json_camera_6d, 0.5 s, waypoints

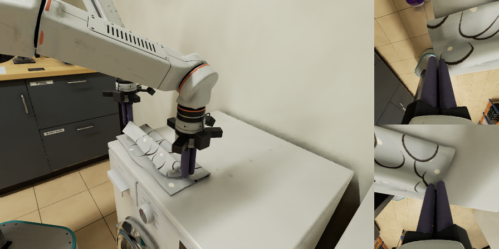R -2 122 542, -6 89 45, 98 -2 17, 8. L -217 -7 775, -6 90 44, 63 37 -68, 8. Camera 406, 6 -90 -44
{"right": {"position": [-0.002, 0.122, 0.542], "rotation": [-0.164, -0.452, 0.877, 0.984, -0.019, 0.175], "gripper": 0.008}, "left": {"position": [-0.217, -0.007, 0.775], "rotation": [0.774, -0.240, 0.586, 0.630, 0.374, -0.680], "gripper": 0.008}}

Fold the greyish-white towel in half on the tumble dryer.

{"right": {"position": [0.006, 0.135, 0.557], "rotation": [-0.164, -0.452, 0.877, 0.984, -0.018, 0.175], "gripper": 0.005}, "left": {"position": [-0.208, 0.004, 0.789], "rotation": [0.774, -0.240, 0.586, 0.631, 0.375, -0.680], "gripper": 0.000}}
